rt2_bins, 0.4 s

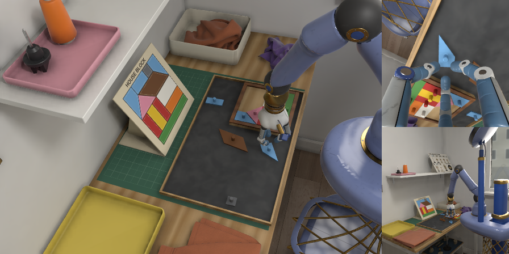R 387 71 76, 0 0 -100, 98 22 0, 22, tips 0 -19 146, 17 9 147, -16 10 146. Base. Camera 134 822 1092, 38 -51 -77, -85 -52 -8

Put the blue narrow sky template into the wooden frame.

0 128 129 113 128 128 126 216 128 128 128 128 128 128 128 128 128 128 128 128
